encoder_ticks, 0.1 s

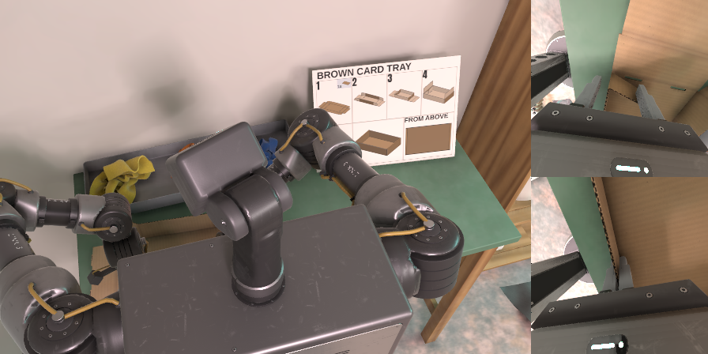R joints 75 -3 -121 104 -49 -26 -76, 334 48 21, 2 25 -97, 100 -8 0, 2. L joints 80 32 -121 121 -62 -25 80, 365 228 47, 0 0 -100, 100 -8 0, 62. Torso joints 876. Base. Camera -244 54 1203, 59 -13 -79, -25 -97 -2
2899,2017,672,3234,1494,1748,1185,2,2960,2409,673,3420,1345,1765,2963,62,876,0,0,2048

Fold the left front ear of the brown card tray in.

2896,2020,672,3231,1501,1748,1177,0,2955,2370,681,3417,1331,1765,3003,48,876,0,0,2048
